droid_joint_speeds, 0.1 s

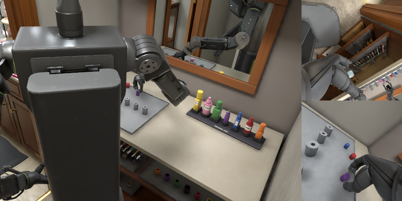R joints 20 38 -19 76 49 -51 -13, 560 -337 870, -1 0 -100, 96 28 -1, 35, tips 13 16 105, 20 63 106, 5 63 105, -8 33 55, -18 33 50. L joints -54 7 2 97 107 -49 55, 147 114 815, 64 -73 22, -5 25 97, 81, tips 13 10 103, 18 -89 104, 3 -90 105, -11 -90 102, -24 -88 86. Torso joints 847. Base. Camera -620 -2 1621, 78 -28 -56, -28 -96 8

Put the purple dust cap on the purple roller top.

[0.01, -0.06, -0.03, -0.18, 0.02, 0.13, -0.11, 0.57, 0.000, 0.000, 0.000, 0.000, 0.000, 0.000, 0.000, 0.000, 0.000, 0.000, 0.000, 0.000, 0.000, 0.000, 0.000, 0.00, 0.00, 0.00, 0.00, 0.00, 0.00, 0.00, 0.00, 0.000, 0.000, 0.000, 0.000, 0.000, 0.000, 0.000, 0.000, 0.000, 0.000, 0.000, 0.000, 0.000, 0.000, 0.000, 0.000, 0.000, 0.000, 0.00]
